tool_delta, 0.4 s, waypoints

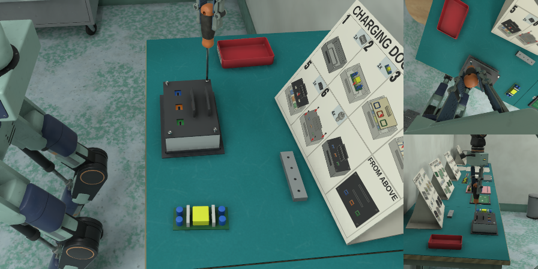R 18 451 764, -1 100 -1, 76 0 -64, 31. Base. Camera 687, 0 74 68, 100 0 0

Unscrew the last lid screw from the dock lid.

R499499506499501390470 B500500500
